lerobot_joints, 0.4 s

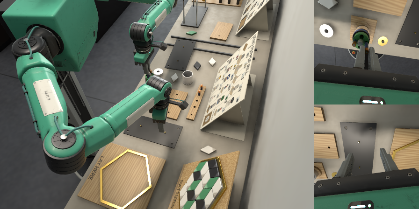R joints 84 55 -100 117 -100 78 -117, 498 -255 130, 0 0 -100, 0 -100 0, 60. L joints 73 20 -86 123 75 -97 90, 386 2 173, 0 0 -100, -21 -98 0, 9. Torso joints 772. Base. Camera 661 -842 975, -18 62 -77, 98 17 -10
{"right_j1.pos": 83.6, "right_j2.pos": 55.1, "right_j3.pos": -100.2, "right_j4.pos": 116.7, "right_j5.pos": -100.5, "right_j6.pos": 77.8, "right_j7.pos": -117.2, "right_grip.pos": 54, "left_j1.pos": 73.1, "left_j2.pos": 19.9, "left_j3.pos": -86.0, "left_j4.pos": 123.1, "left_j5.pos": 75.2, "left_j6.pos": -97.0, "left_j7.pos": 89.7, "left_grip.pos": 8, "t1.pos": 772.2, "forward.pos": 0.0, "left.pos": 0.0, "turn_left.pos": 0.0}

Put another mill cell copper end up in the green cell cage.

{"right_j1.pos": 83.6, "right_j2.pos": 55.1, "right_j3.pos": -100.2, "right_j4.pos": 116.7, "right_j5.pos": -100.5, "right_j6.pos": 77.8, "right_j7.pos": -117.2, "right_grip.pos": 54, "left_j1.pos": 72.8, "left_j2.pos": 19.9, "left_j3.pos": -86.3, "left_j4.pos": 123.1, "left_j5.pos": 74.8, "left_j6.pos": -96.8, "left_j7.pos": 89.6, "left_grip.pos": 0, "t1.pos": 772.1, "forward.pos": -0.1, "left.pos": 0.0, "turn_left.pos": 0.0}
